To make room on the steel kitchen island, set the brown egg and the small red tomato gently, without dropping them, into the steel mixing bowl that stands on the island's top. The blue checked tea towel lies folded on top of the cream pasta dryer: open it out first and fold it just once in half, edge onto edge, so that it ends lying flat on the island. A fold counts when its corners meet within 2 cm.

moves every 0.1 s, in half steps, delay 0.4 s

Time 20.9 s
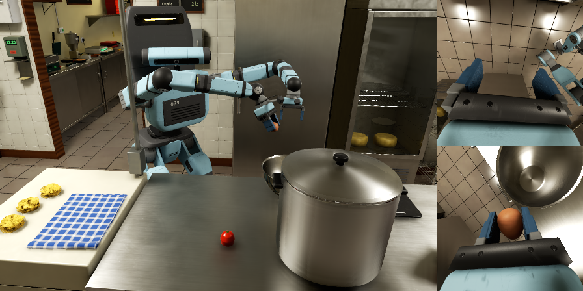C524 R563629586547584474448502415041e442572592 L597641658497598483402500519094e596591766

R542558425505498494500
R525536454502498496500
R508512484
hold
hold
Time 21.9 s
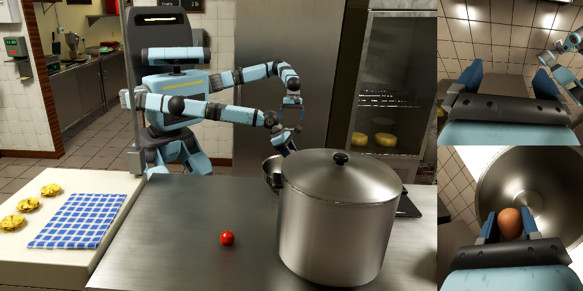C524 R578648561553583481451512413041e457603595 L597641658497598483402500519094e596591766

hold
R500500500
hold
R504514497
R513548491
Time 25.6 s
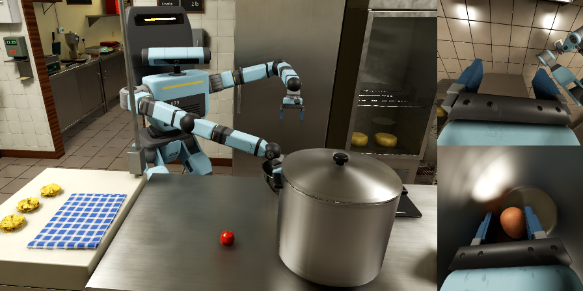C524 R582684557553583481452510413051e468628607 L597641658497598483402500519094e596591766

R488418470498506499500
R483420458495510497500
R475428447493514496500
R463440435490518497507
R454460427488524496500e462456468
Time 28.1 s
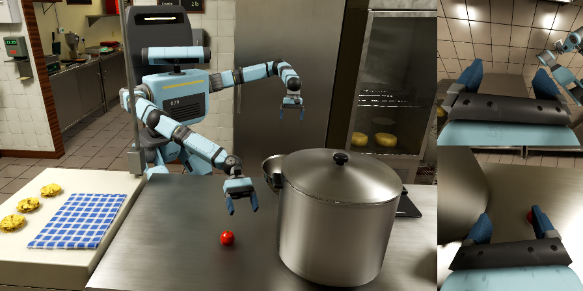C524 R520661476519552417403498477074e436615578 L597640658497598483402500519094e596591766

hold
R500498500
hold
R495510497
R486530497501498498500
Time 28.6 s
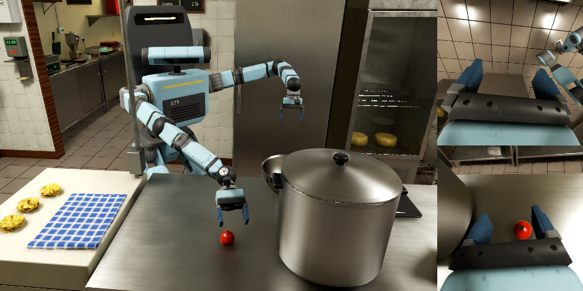C524 R512665468513548413401499485074e441624581 L597641658497598483402500519094e596591766

R481542497
R482544495
R489542499
R492538503
R494534504501500498500
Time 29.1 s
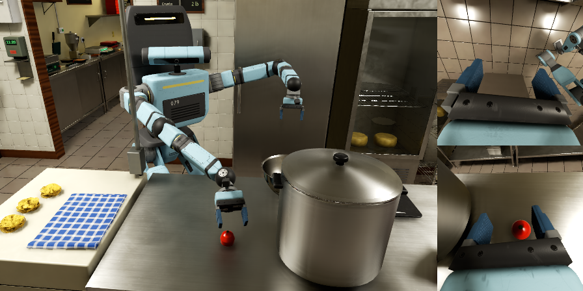C524 R511668468513548413401499485074e439624580 L597641658497598483402500519094e596591766

R495536502
R499528502
hold
hold
R499498502500500500497
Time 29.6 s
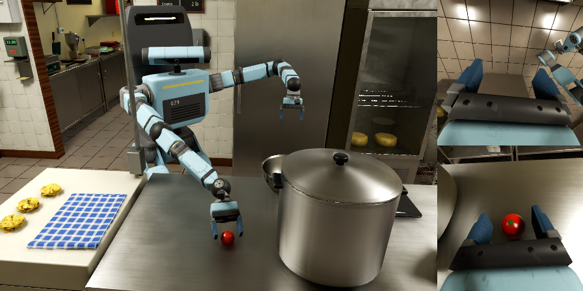C524 R507679467514548413401500484074e437630580 L597641658497598483402500519094e596591766

hold
hold
R501500498500500500497
hold
R500502500500500500497
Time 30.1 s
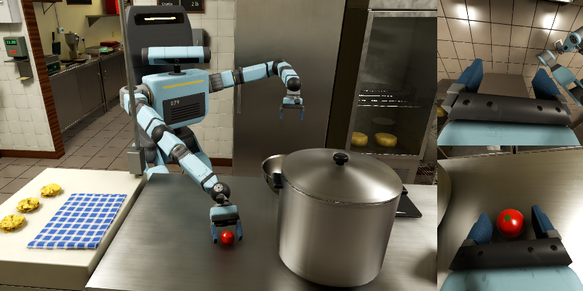C524 R507682468514548413401500484074e438633581 L597641658497598483402500519094e596591766

hold
R500500500500498500497
hold
R500498500500500500497
hold
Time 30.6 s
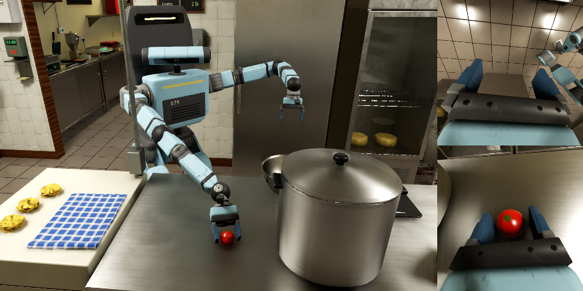C524 R507682468514548414401500484065e439633582 L597641658497598483402500519094e596591766

R500500500500500500497
hold
R500500500500500500497
hold
R500502500500500500497
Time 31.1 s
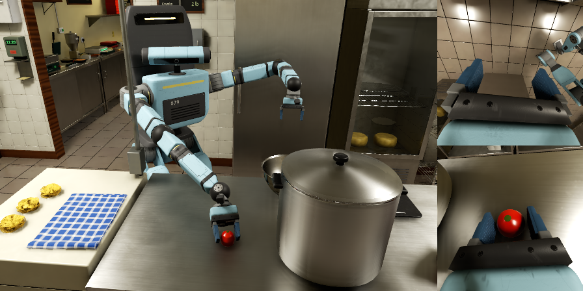C524 R507682468514548414401500484059e438633581 L597641658497598483402500519094e596591766

hold
R500500500500500500497
hold
R500498500500500500497
hold
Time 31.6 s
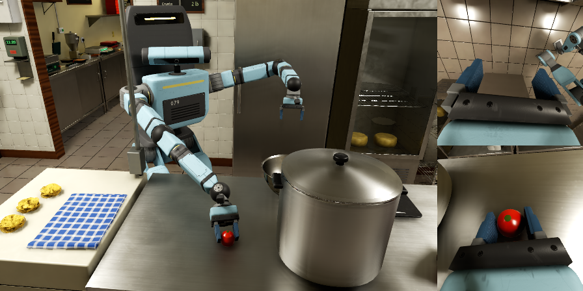C524 R507682468515548414401500484050e438633581 L597641658497598483402500519094e596591766

hold
R500500500500500500497
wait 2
R504476500
R513452500
R521440506501498503500
R530440515502492505500
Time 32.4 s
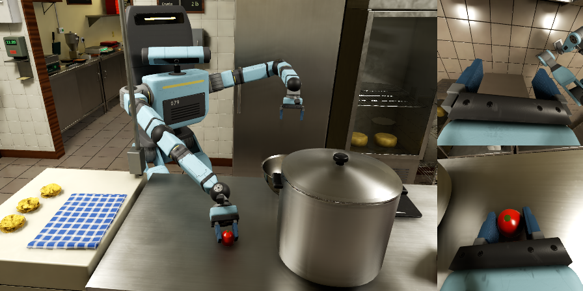C524 R507682468515548414401500484046e438633581 L597641658497598483402500519094e596591766

R540438522504488506500
R548438533504484509500
R556440544505480512500
R558444549506476514500
R560454555508474515500
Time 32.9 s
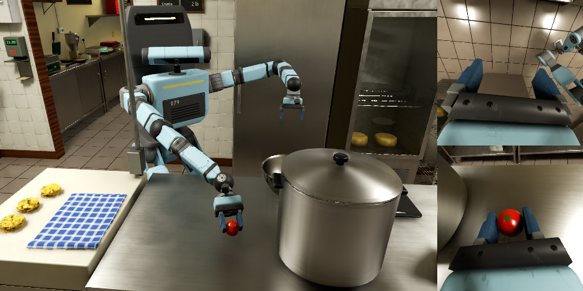C524 R512670469516549414402498481045e437624579 L597641658497598483402500519094e596591766

R556462557508472515500
R554470561507470517500
R551478564507470517500
R553482569508470515500
R551484573508470515500
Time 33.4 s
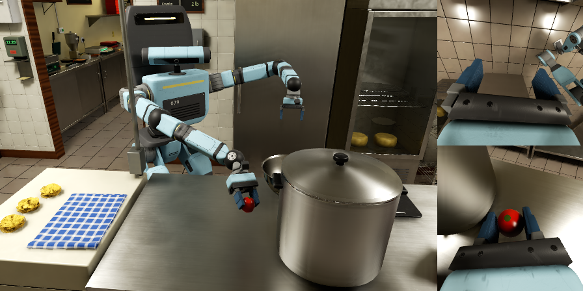C524 R527655481526556422408489462045e437612579 L597641658497598483402500519094e596591766

R551488577507472517500
R552492580507472517500e523482516
R553498587508472515500
R551500590508474515500
R551502590508474515500
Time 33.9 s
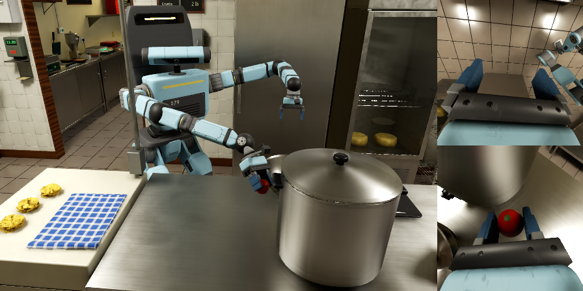C524 R542649500537566435426479436045e438606579 L597641658497598483402500519094e596591766

R550506588508474515500
R552516580505478512500
R553526569504484509500
R549536554504490506500
R545544540501494503500
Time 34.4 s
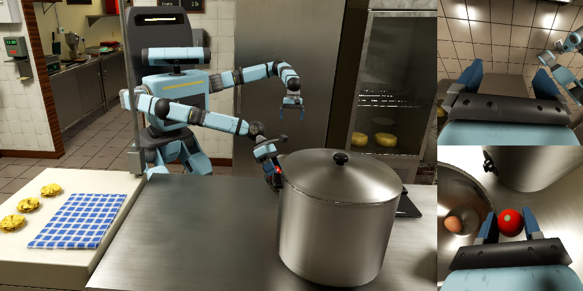C524 R556648523541576450448474418045e445603584 L597641658497598483402500519094e596591766

R535554529
R525558517500500500500
R514558507
R505558503
R501552498
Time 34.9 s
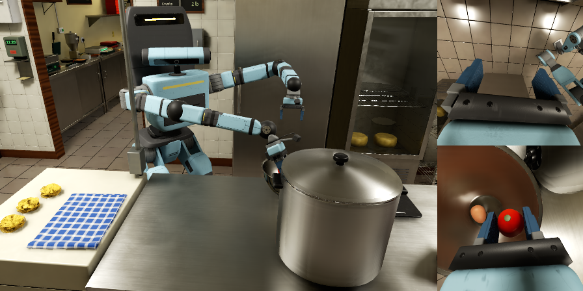C524 R570656541541581459463474411045e457609594 L597641658497598483402500519094e596591766

R499544497
R500536500
R500528500
R500524500
R500520500
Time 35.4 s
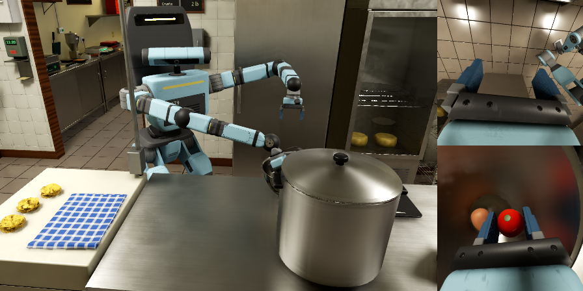C524 R573672543541582459463474411045e463619600 L597641658497598483402500519094e596591766

R500518500
R500516500
R499510502
R501506503
hold
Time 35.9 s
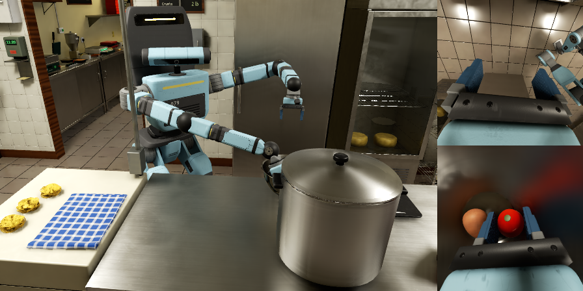C524 R573680543541582459463474411045e465625603 L597641658497598483402500519094e596591766

hold
R500504500
R500500500502500501508
hold
hold
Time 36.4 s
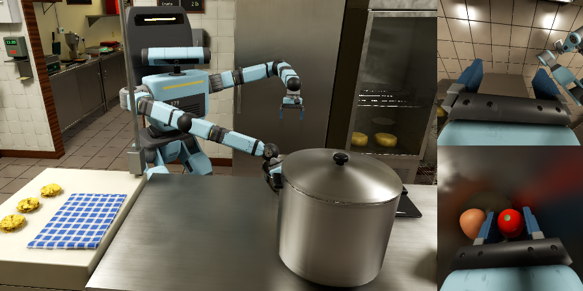C524 R573682543541581459462474411045e465626603 L597641658497598483402500519094e596591766

R500500500
hold
hold
R501470503
R504436506
R504414511
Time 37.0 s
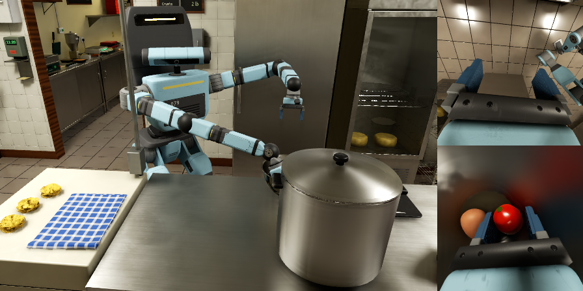C524 R573682543541582459463474411053e465626604 L597641658497598483402500519094e596591766

R502406514
R497398514
R493396519500500500500
R484396528500502500500
R477400538500504500500
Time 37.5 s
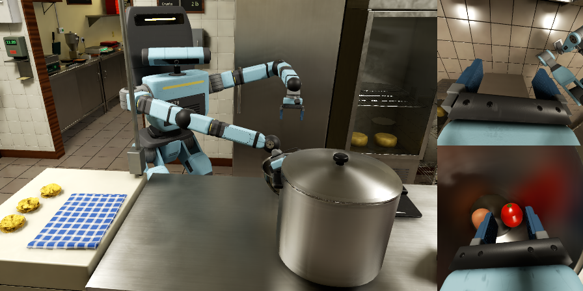C524 R574670544541582459463474411053e463618600 L597641658497598483402500519094e596591766

R473404545501504498500e457416478
R470406550499504497500e457418483
R468410555498506499500e460424491
R467412557500508500500
R468412560500508500500
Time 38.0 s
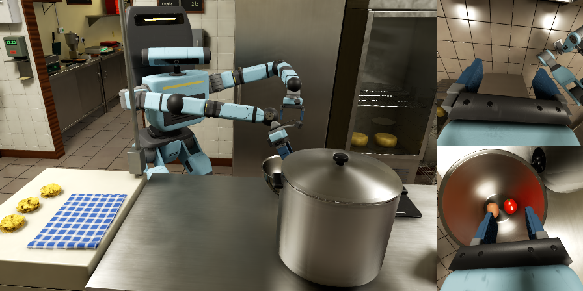C524 R571642551540581458461474412053e455598593 L597641658497598483402500519094e596591766

R468414560501506498500
R467414562501506498500
R465414561500508500500
R467414562498508499500
R467416562499508497500
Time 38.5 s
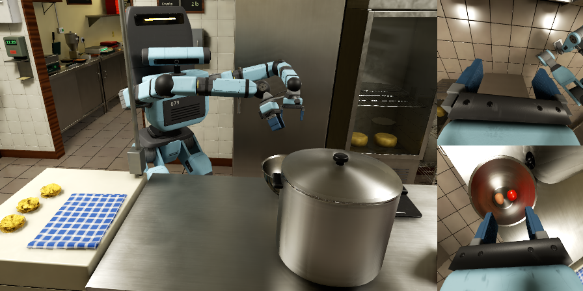C524 R562616566539580455455473415053e444577591 L597641658497598483402500519094e596591766

R467416562501508498500
R467416562500508500500e478444529
R466416563498506499500e478442534
R465416565498506499500
R460416563501508498500
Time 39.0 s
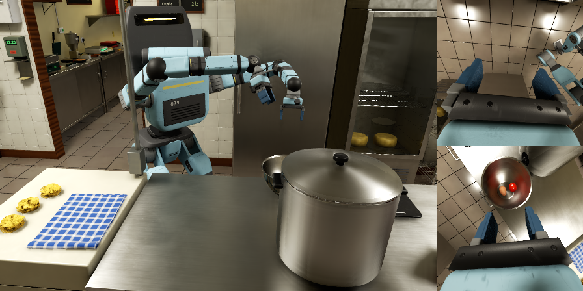C524 R553593584538579451449474418053e436561595 L597641658497598483402500519094e596591766

R455420558501508498500
R447424556499508497500
R441426555499508497500
R435430554502508496500
R430436550502508496500
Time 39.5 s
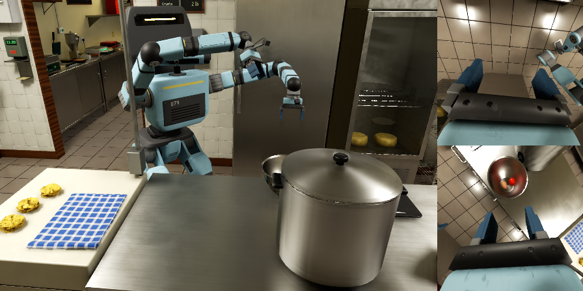C524 R542569601536578448443474422053e429546603 L597641658497598483402500519094e596591766

R422442544500508496500
R414450537500508496500
R406460531502506496500e422474503
R400470526502506496500
R395480517503506495500
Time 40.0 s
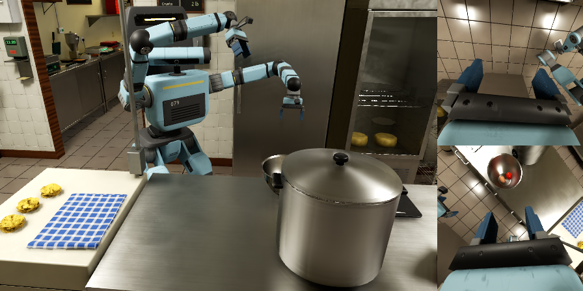C524 R526549616534576446437476426053e417535609 L597641658497598483402500519094e596591766

R393490509504506496500
R393500500504504496500
R391510494503504495500
R392518488503504495500e399526474
R394524485504502496500e399534474
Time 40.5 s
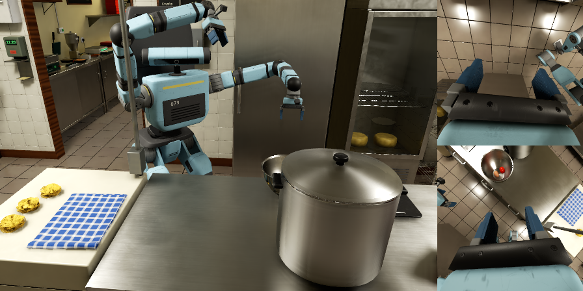C524 R499539625535575444431480430053e396529609 L597641658497598483402500519094e596591766

R396530479504502496500e400544472
R399538474504502496500e401554470
R400540472504502496500e402562473
R400542472504502496500e403570476
R400542472504502496500e404578481
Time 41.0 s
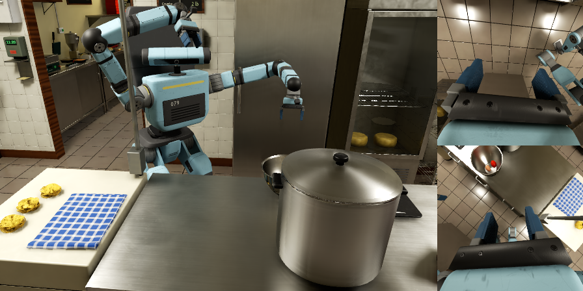C524 R469542624537574445428486432053e368535602 L597641658497598483402500519094e596591766

R403542471504500496500e404586486
R403544469504500496500e409594490
R404546468504502496500e412600496
R405546466504502497500e416604503
R405546466504502497500
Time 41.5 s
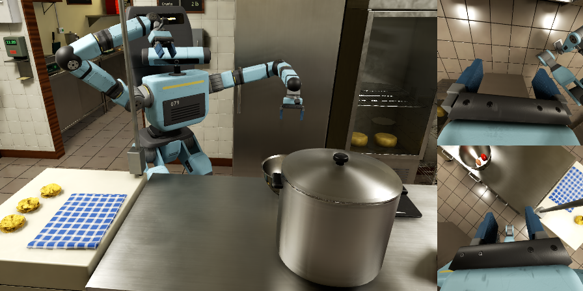C524 R441553616541574447426492433053e341553595 L597641658497598483402500519094e596591766

R409548463504502496500
R412552461504504496500
R414554457504504497500
R420556455504502497500
R429562451505504498500
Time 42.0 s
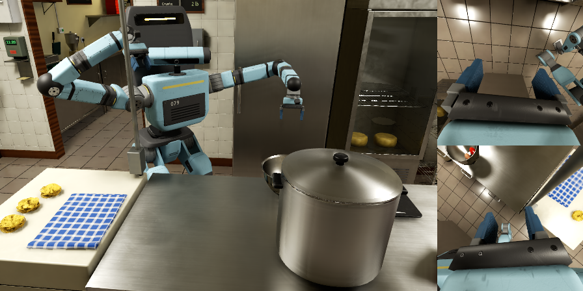C524 R415565608544574449425498433053e317582594 L597641658497598483402500519094e596591766

R437566442505504498500e457604559
R454570436507506499500e463586560
R467574432508508502500e474566552
R482576428510510503500e482546540
R493580425513514504500e486528529
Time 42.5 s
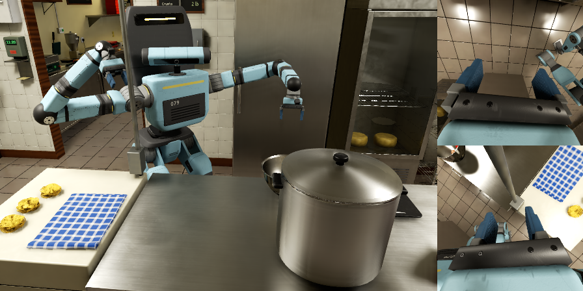C524 R392581595545574451424504435053e301616604 L597641658497598483402500519094e596591766

R502582425515516505500
R507582428519520507500
R510580431521522511500
R516578432521524511500
R520576434524526510500e516468463
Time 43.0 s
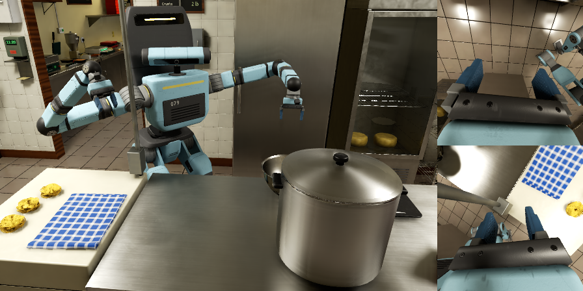C524 R384602576541579454419509443053e294633617 L597641658497598483402500519094e596591766

R520574438524526510497e521464459
R519570440523526512500e528456454
R520570443525526513496
R523568445524526510497
R523566445524526510500
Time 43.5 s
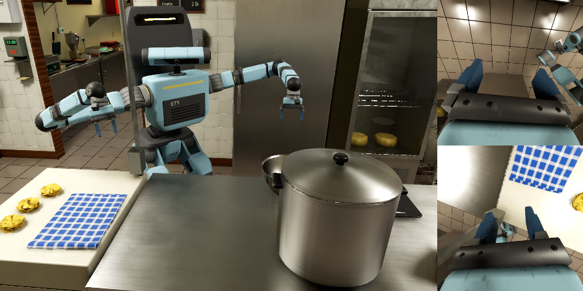C524 R386624557525591466408511463053e295627614 L597641658497598483402500519094e596591766

R522564446523524512497
R522564448521524511500
R519564458519520507500
R513564469515514505500
R509564482507508504500
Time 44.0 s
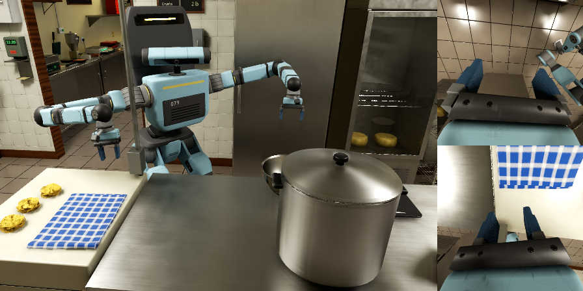C524 R391644542509598484401507489047e303615601 L597641658497598483402500519094e596591766

R504558491504504502500
R502534496500502500497
hold
hold
hold
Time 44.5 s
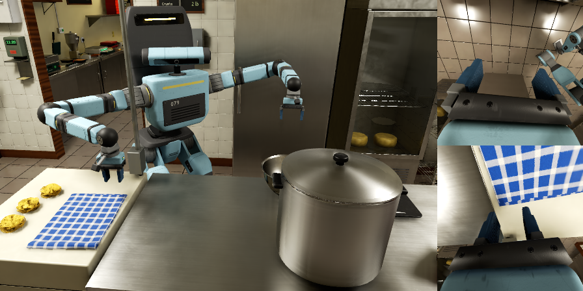C524 R395662531500600500400500505044e314610590 L597641658497598483402500519094e596591766

hold
hold
R505526503
R510550503
R508552502e513496491
R506538501
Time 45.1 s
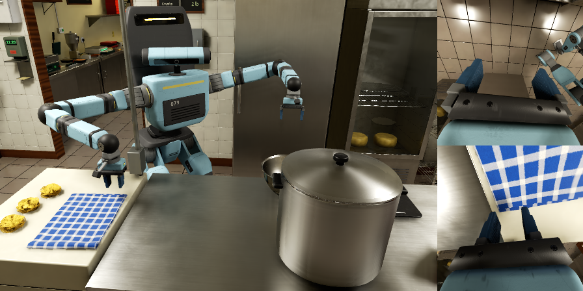C524 R395666531500600500400500506041e315610590 L597641658497598483402500519094e596591766

R504526500
R502522501
R500518500
R500514500
hold
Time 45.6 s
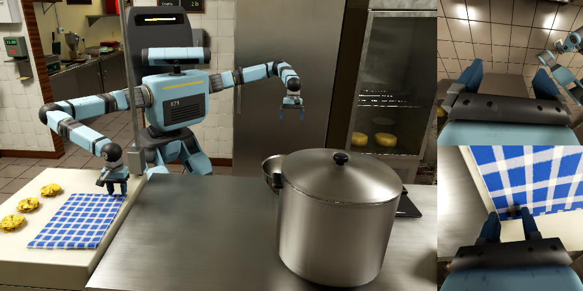C524 R397676531500600500400500506041e317610588 L597641658497598483402500519094e596592766

hold
hold
hold
R500502500
R500502500500500500490
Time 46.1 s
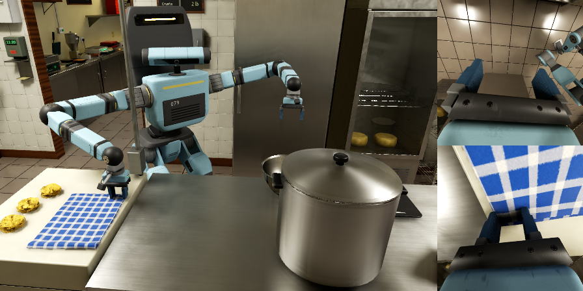C524 R398680532500600500400500506041e318610587 L597641658497598483402500519094e596591766

R500502500500500500490
R500502500500500500490
R500502500500500500490
R500502500500500500490
R500502500502500501490
R498502499502500501490
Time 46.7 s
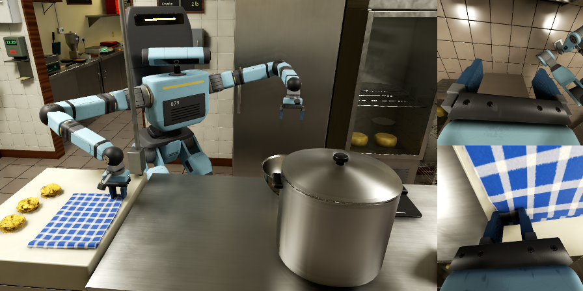C524 R398680532500600500400500506032e318610587 L597641658497598483402500519094e596592766

R498502499500500500494
R498502499500500500494
R500502500501500498495
hold
hold
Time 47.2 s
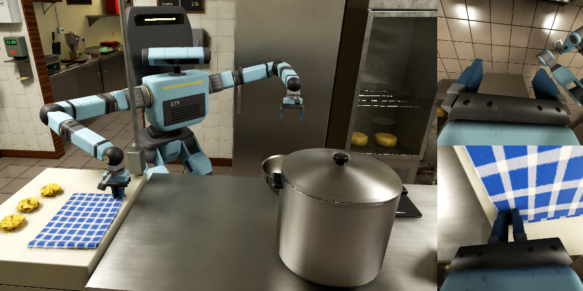C524 R398680532500600500400500506003e318610587 L597641658497598483402500519094e596591766

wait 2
R500500500
R500486500
R500468500
R500460500
R500462500
R500478500
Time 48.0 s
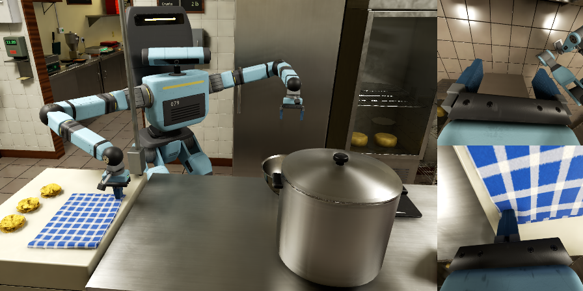C524 R398680532500600500400500506000e318610587 L597641658497598483402500519094e596591766

hold
R500500500
hold
R500502500500500500517
R500510500
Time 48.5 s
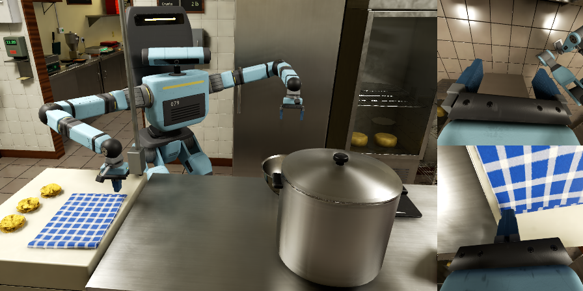C524 R398671532500600500400500506000e316610588 L597641658497598483402500519094e596591766

R500518500499500502531
R500520500
R500520500500500500507
R500520500
R500518500
R500516500
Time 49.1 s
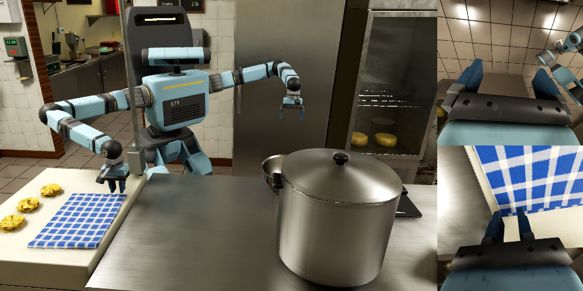C524 R398673532500600500400500506035e317610588 L597641658497598483402500519094e596591766

R500514500
R500510500
R500506500
hold
R500502500500500500490
